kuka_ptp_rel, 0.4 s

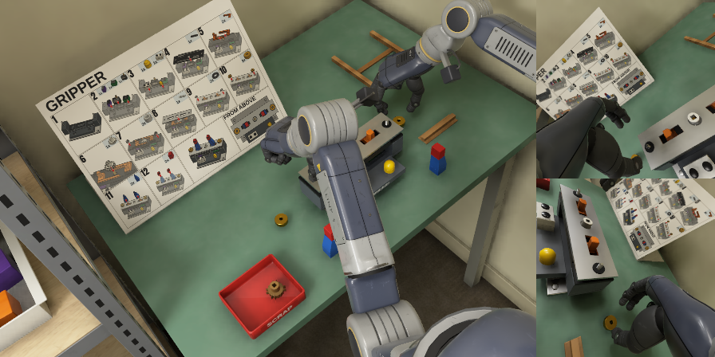R joints 36 49 -47 60 59 -69 -44, 615 -225 54, 0 0 -100, 71 70 0, 36, tips 15 22 124, 24 72 125, 6 73 125, -9 41 66, -22 39 60. L joints -17 38 -7 83 -10 -86 21, 587 42 135, 2 0 -100, -100 0 -2, 55, tips 15 -11 124, 24 -82 125, 6 -80 125, -10 -40 66, -21 -39 60. Torso joints 597. Base. Camera 37 369 940, 55 -26 -79, -60 -79 -16

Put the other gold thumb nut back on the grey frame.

L: PTP_REL {A1 6.20, A2 -5.58, A3 2.53, A4 -0.99, A5 3.48, A6 7.46, A7 -6.83}
L: GRIP(38.9)
L: SET_thumb({thumb_x -0.1, thumb_y -8.5, thumb_z 0.1})
L: SET_index({index_x 0.0, index_y 6.8, index_z 0.1})
L: SET_middle({middle_x 0.0, middle_y 8.9, middle_z 0.0})
